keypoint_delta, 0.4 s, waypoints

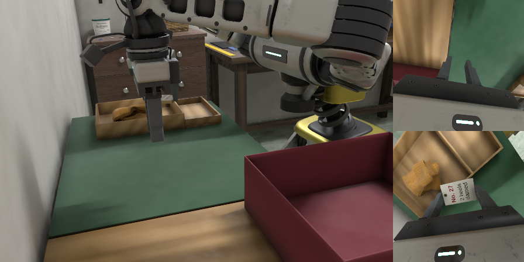R -108 244 899, 8 94 32, 97 0 -25, 74. L -79 207 547, 0 100 0, -23 0 97, 32. Base. Camera 350, -2 36 93, 100 5 0

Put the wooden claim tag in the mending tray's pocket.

R515506569568500512502500446 L500500500 B500500500
